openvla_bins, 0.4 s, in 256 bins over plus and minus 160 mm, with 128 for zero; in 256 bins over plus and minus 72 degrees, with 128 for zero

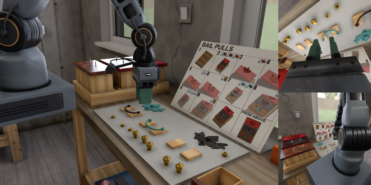R 15 16 737, 0 95 33, -22 -32 92, 28. Base. Camera 376, 0 -95 -32

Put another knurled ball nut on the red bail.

128 178 98 128 105 120 77 128 128 128
